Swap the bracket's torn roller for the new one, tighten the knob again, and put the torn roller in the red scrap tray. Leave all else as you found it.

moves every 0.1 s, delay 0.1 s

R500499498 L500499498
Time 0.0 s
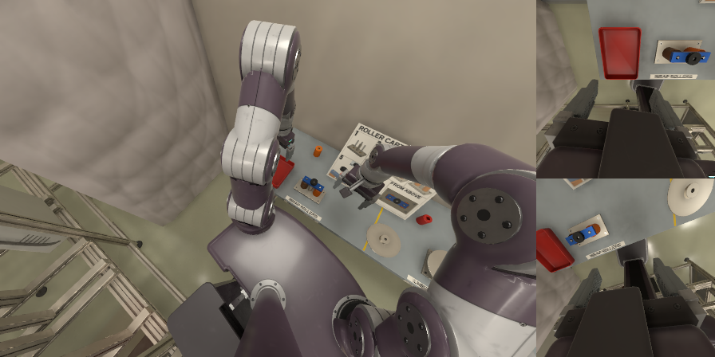C563 R571646308500600500568500427094e561540259 L511658363500600500568500427094e501542326

R500502498 L500502498
R500509499e500509500 L500509498e500509501
R500517499e500518500 L500517499e500518500
R500523498e500523500 L500522499e500523500
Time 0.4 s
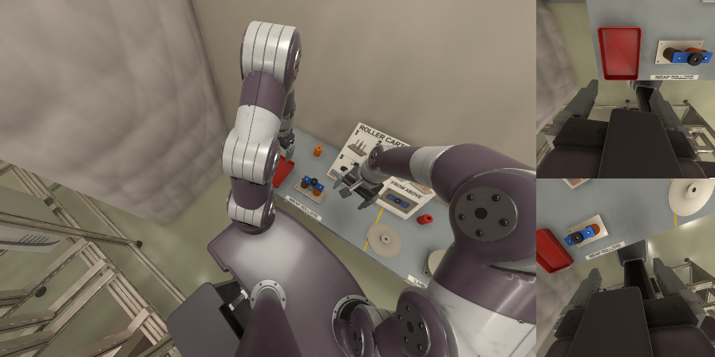C563 R571647308500600500568500427094e561540259 L511659363500600500568500427094e501541327

R500523498e500522501 L500523499e500523501
R500520499e500521500 L500520498e500521500
R500513499e499517497 L500513498e499516496
R500505498
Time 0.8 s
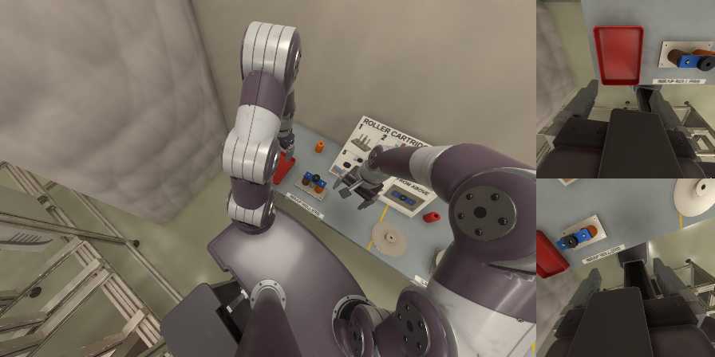C563 R571647308500600499568500427094e561540259 L511659363500600500568500427094e501542327

hold
hold
hold
hold
